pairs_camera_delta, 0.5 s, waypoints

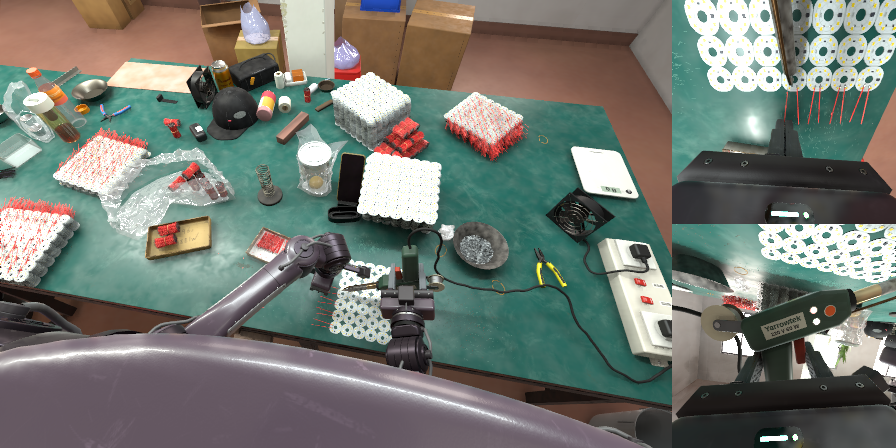R 170 109 724, 16 -69 70, -96 5 27, 54. L -38 160 833, -15 48 86, -30 81 -50, 0. Base. Head 12 58. Camera 1566, 0 -53 -85

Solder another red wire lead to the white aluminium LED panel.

R: position x=-3 y=+4 z=+7 rotation rx=+0.1 ry=+0.1 rz=-0.1 grip=-9 | L: position x=+3 y=+8 z=+3 | base forward=+0 left=+0 turn_left=+0.0 | head pan=-0.1 tilt=+0.0
